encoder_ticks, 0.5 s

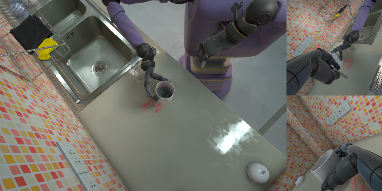R joints -52 82 32 133 146 23 7, 463 -322 138, 55 79 -25, 82 -57 0, 75, tips 17 -5 106, 26 86 107, 7 86 107. L joints 121 0 -85 95 95 -60 32, 378 -160 278, 0 -1 -100, -37 93 -1, 2, tips 17 -31 105, 26 -48 106, 7 -48 106. Torso joints 298. Camera 725 -290 846, -31 -15 -94, -7 99 -13
1451,2977,2413,3566,3711,2315,2131,75,17,-5,106,26,86,107,7,86,107,3427,2053,1083,3124,3125,1365,2414,2,17,-31,105,26,-48,106,7,-48,106,298

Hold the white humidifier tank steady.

1392,3251,2225,3601,3478,2629,2392,60,17,9,108,26,75,108,7,80,108,3382,1970,1050,2998,3103,1393,2359,0,16,-40,102,26,-40,102,7,-45,105,297
